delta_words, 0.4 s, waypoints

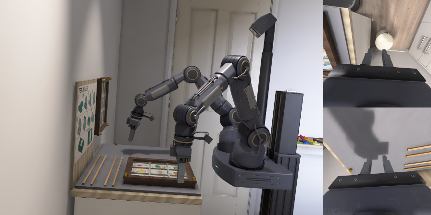R -140 398 1822, -18 98 3, -9 1 -100, 31. L 96 373 1132, 0 100 0, 3 0 -100, 28. Base. Camera 1332, 1 11 99, 100 -8 0

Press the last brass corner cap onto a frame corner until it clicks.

R left 82 down 1 away 131 cw 7 tipleft 3 L right 0 tipaway 0 B500500500
